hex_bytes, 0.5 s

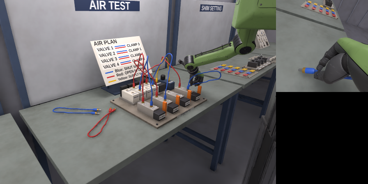R 375 449 1192, -7 96 26, 87 -7 48, 0, tips 20 38 125, 21 57 126, 6 33 91, -11 41 110. Base. Camera 1361, 0 39 92, 100 0 0

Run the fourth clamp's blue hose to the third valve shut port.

81C8087AD7E48207F7FFF800800800800800800800800800800800800800800800
